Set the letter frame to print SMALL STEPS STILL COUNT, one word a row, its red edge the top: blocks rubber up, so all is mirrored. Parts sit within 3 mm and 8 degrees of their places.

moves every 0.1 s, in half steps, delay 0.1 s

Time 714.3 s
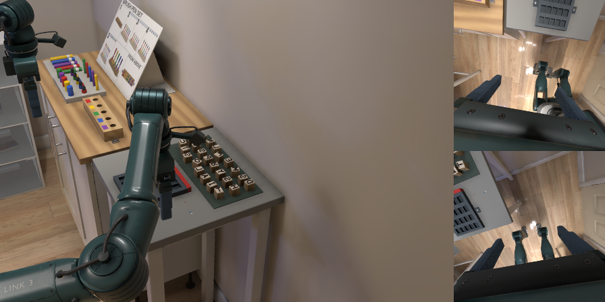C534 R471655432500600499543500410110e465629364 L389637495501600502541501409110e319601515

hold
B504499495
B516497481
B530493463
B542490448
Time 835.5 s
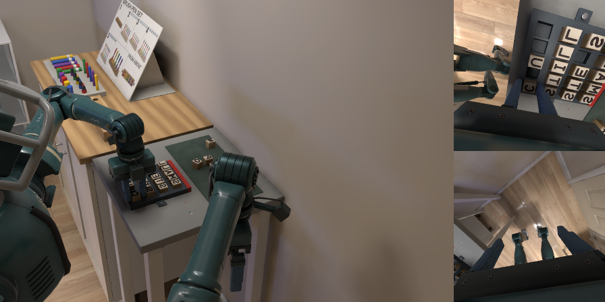C534 R509669402499600499516500401110e485643338 L447701490498600501587501549031e388658537

L528478529500520500500
L547486548500536500500
L560492563500548500500
L565498566500554500500
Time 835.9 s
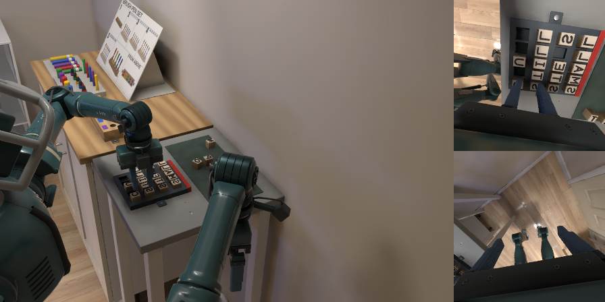C534 R509669402499600499516500401110e485643338 L453697497499600502594501535031e390659537

L565500566502556499500
L564500567502556499500
L564500567500554500500
L564502567500554500500
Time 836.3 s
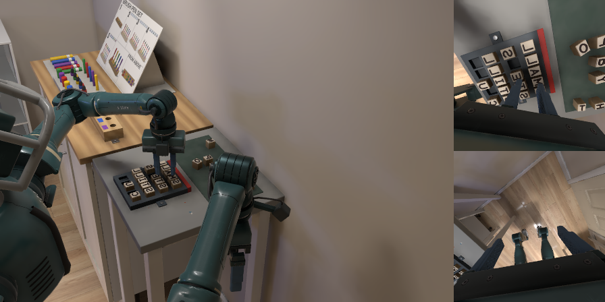C534 R509669402499600499516500401110e485643338 L469696513499600501599501489031e400662537

L565504569502556499500
L564502567502556499500
L559500561502552499500
L542504544502538499500
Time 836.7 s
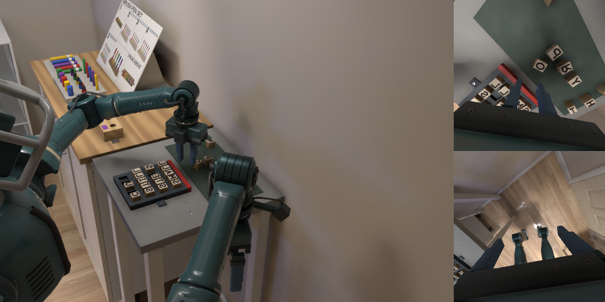C534 R509669402499600499516500401110e485643338 L480697526500600501589501454031e409664535

L525506524502524499500
L513508511502512499500
L504508502
L498506501
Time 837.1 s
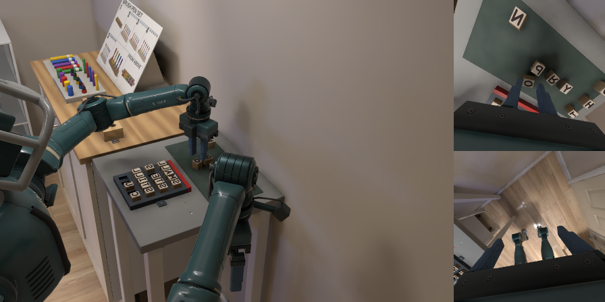C534 R509669402499600499516500401110e485643338 L486698532500600501577501437031e415664534

L498502501
hold
hold
L496504498
L495510496500498500500
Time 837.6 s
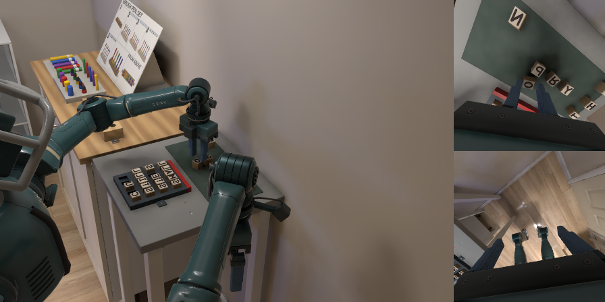C534 R509669402499600499516500401110e485643338 L486698532500600502578501437031e414665534

L495516496
L497520500
L500520500
L500516500
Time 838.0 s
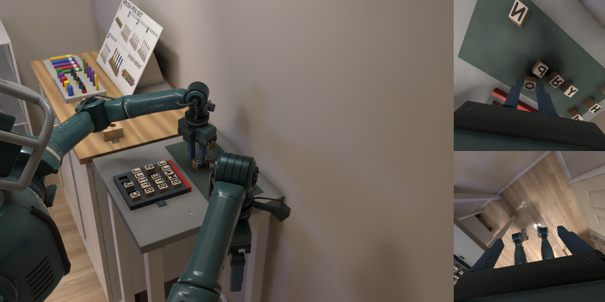C534 R509669402499600499516500401110e485643338 L485702532500600502578501438031e413665534

hold
hold
L500500500
hold
L500500500500500500483
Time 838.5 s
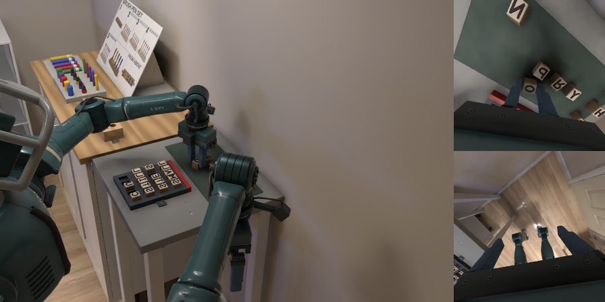C534 R509669402499600499516500401110e485643338 L485704532500600502578501438031e412666534

hold
hold
hold
L500498500
L500480500e503488500
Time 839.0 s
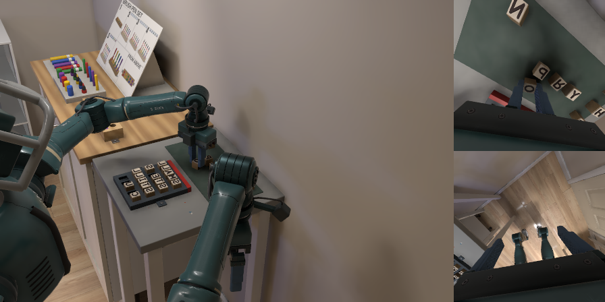C534 R509669402499600499516500401110e485643338 L485704532500600502578501438023e412666534

L498460497500498500500
L484454485502488499500
L467460467500476500500
L442472451500458500500
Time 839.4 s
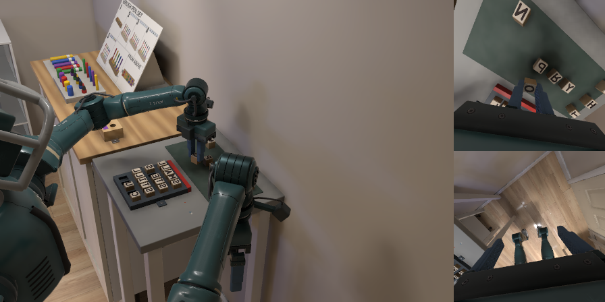C534 R509669402499600499516500401110e485643338 L483696529501600502582501443023e410663535

L425484438500442500500
L418494431498436501500
L418500431498434501500
L418504431498434501500
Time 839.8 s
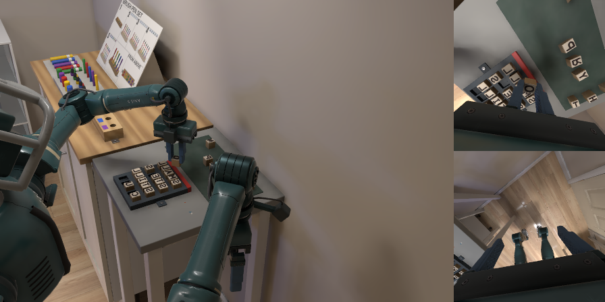C534 R509669402499600499516500401110e485643338 L467693516500600503598500482023e396660537

L418504431497434500500
L421502431497434500500
L427504437497438502500
L445508451497452502500
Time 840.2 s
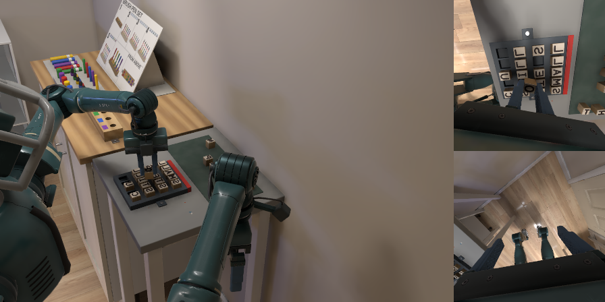C534 R509669402499600499516500401110e485643338 L451693501499600502595500531023e384656537

L466512470498470501500
L485518486
L495520496
L500514500
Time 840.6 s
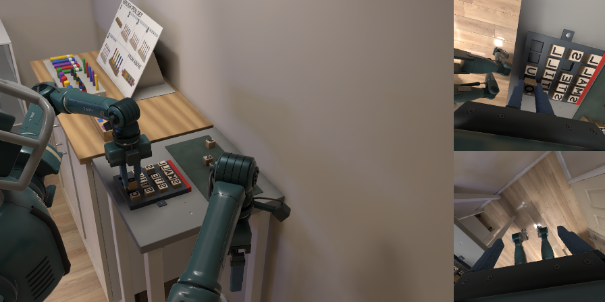C534 R509669402499600499516500401110e485643338 L444696496498600501587501549023e380655536

L500506500500500500500
L500500500
hold
L500500500
L500506500
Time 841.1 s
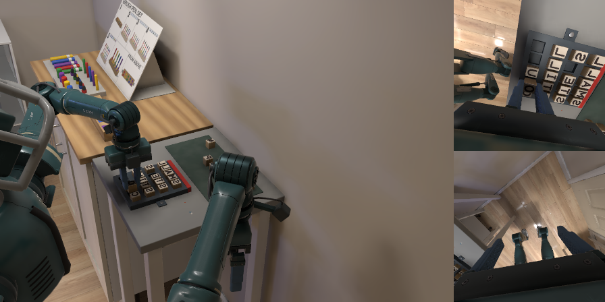C534 R509669402499600499516500401110e485643338 L444698496498600501587501549023e380655536

L500514500
L502516499
L500514500
L500514500
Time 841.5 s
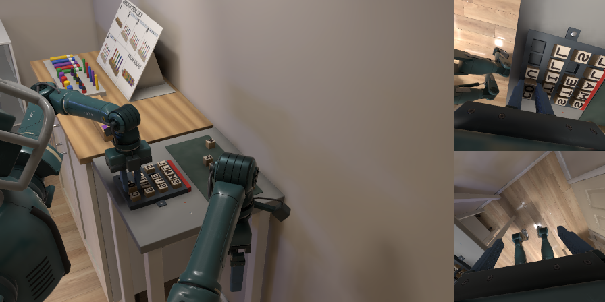C534 R509669402499600499516500401110e485643338 L444700496498600501587501549023e380655536

L500512500
L500510500
L500506500
hold
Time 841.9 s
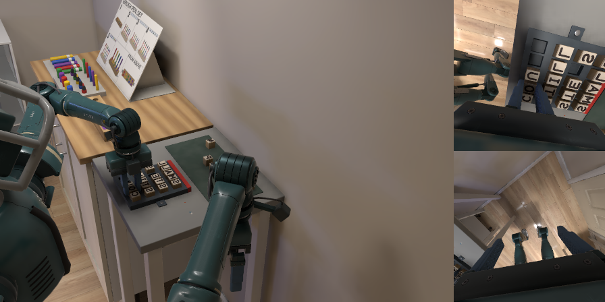C534 R509669402499600499516500401110e485643338 L444703496498600501587501549023e379655536

L500502500
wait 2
L500502500500498500515
L500502500500498500508
hold
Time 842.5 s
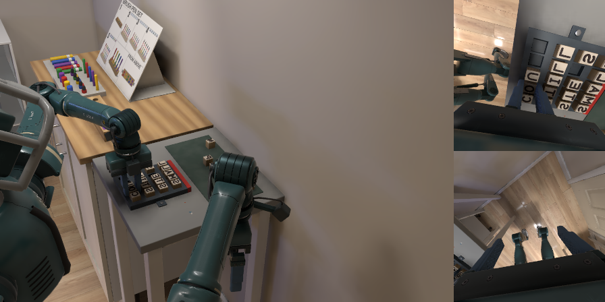C534 R509669402499600499516500401110e485643338 L444703496498600501587501549030e379655536

hold
L500490500
L501476502
L511470509
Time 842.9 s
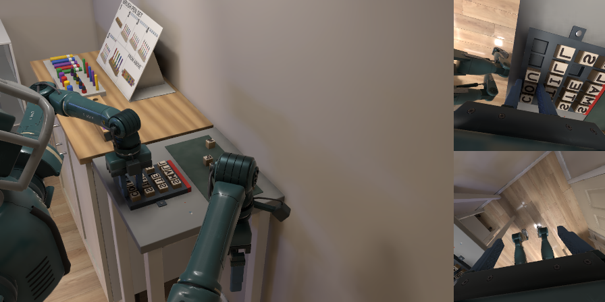C534 R509669402499600499516500401110e485643338 L444702496498600501587501549031e379655536

L527472520
L549480536
L568486552
L577492562
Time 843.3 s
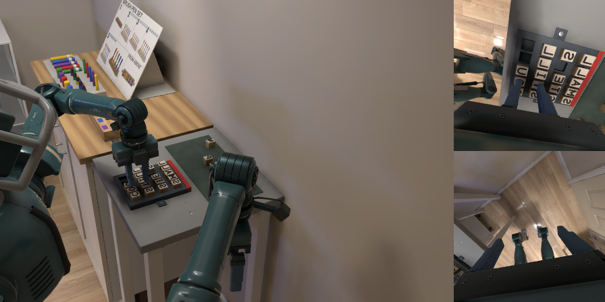C534 R509669402499600499516500401110e485643338 L452696502498600501587501549031e387658537

L580498566500498500500
L580502566
L581502565e562510497
L582502562
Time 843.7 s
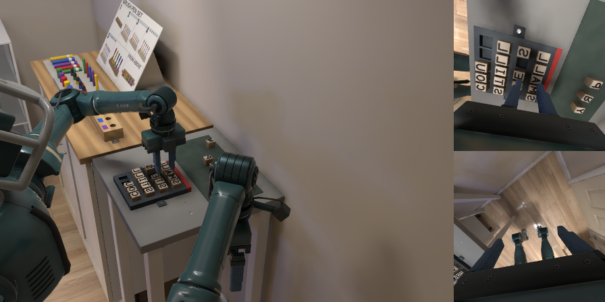C534 R509669402499600499516500401110e485643338 L470696516498600500586502550031e401662537

L581500565503498498500
L579502564
L576502561502498499500
L564504550
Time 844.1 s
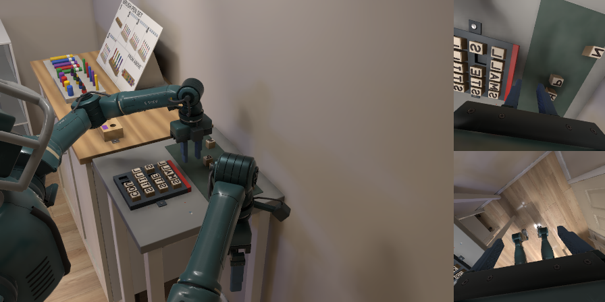C534 R509669402499600499516499401110e485643338 L487696530498600501586502551031e416663533

L543508536
L522510521
L510510510
L502508503
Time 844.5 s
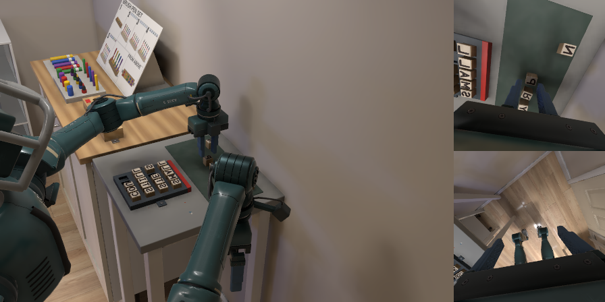C534 R509669402499600499516500401110e485643338 L495697537498600501586502551031e422663531

hold
hold
hold
L498512501
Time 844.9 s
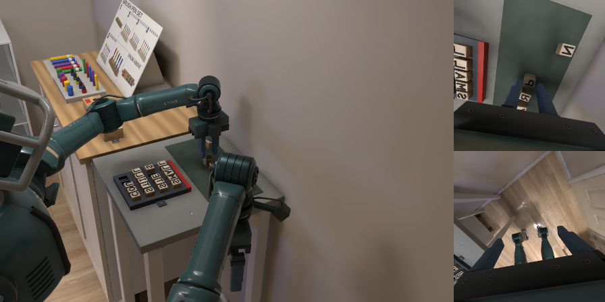C534 R509669402499600499516500401110e485643338 L495698537498600501586501551031e422664531

L500522503
L500522503
L501518502
L500512500
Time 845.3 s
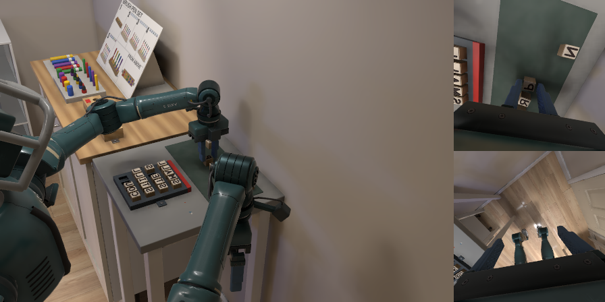C534 R509669402499600499516500401110e485643338 L495703538498600501586501552031e421665531

hold
hold
hold
L500500500500500500483
hold
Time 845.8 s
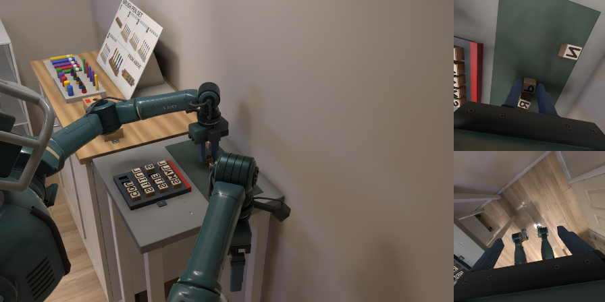C534 R509669402499600499516500401110e485643338 L495703537498600501586501552027e420665531

hold
hold
L500488500
L502468499
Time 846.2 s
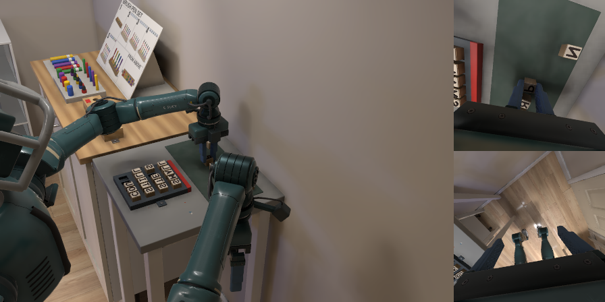C534 R509669402499600499516500401110e485643338 L495703537498600501586501552023e420665531

L490456493
L468456483
L441466473500502500500
L419480463
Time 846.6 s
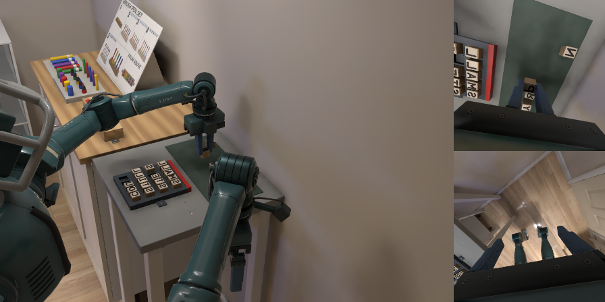C534 R509669402499600499516500401110e485643338 L488694534499600502586500551023e415663534

L404492456
L400500454498502501500
L403500452
L408498451
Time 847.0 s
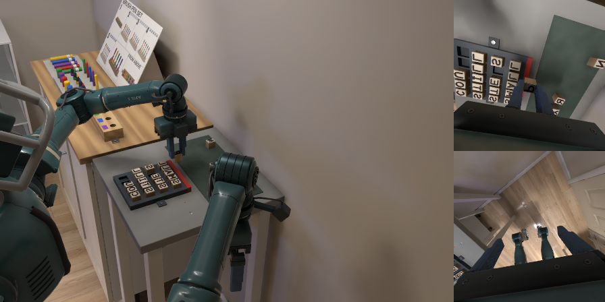C534 R509669402499600499516500401110e485643338 L467693524499600502587500550023e395660537

L425502458498502501500
L452510471
L474520482
L491526491
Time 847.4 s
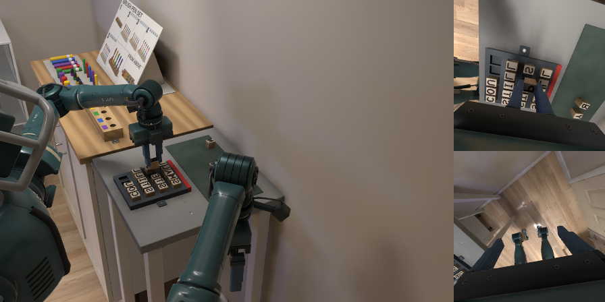C534 R509669402499600499516500401110e485643338 L456695517499600502587500549023e383657537

L499520498
hold
L500502500
hold
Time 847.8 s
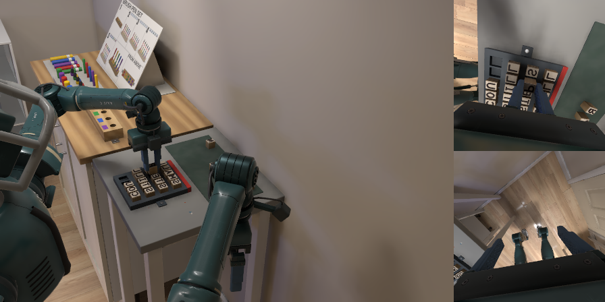C534 R509669402499600499516500401110e485643338 L455697517499600501587500549023e382656536

hold
L500508500
L501514502
L501516502
L500516500
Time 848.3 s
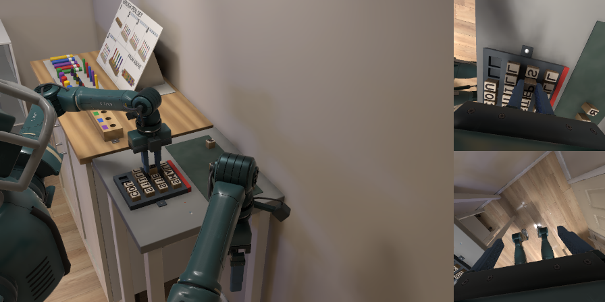C534 R509669402499600499516500401110e485643338 L456699517499600501587500549023e382656536

L500516500
L500514500
L500510500
L500506500
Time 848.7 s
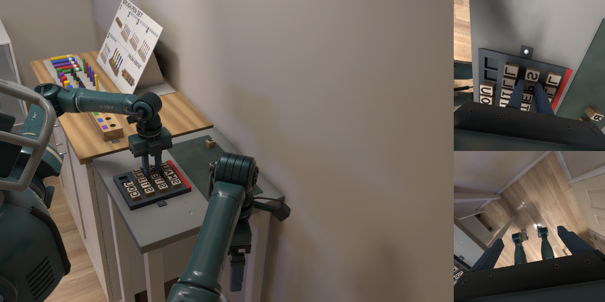C534 R509669402499600499516500401110e485643338 L456702517499600501587500549023e382656536

hold
hold
L500502500498500501515
L500502500500500500508
hold
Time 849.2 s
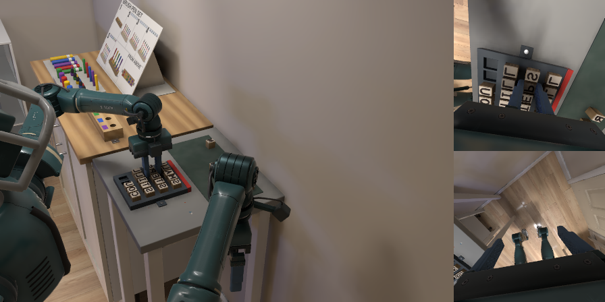C534 R509669402499600499516500401110e485643338 L456703517498600501587501549029e382656536

L500500500
L500492500
L503480500
L510472507
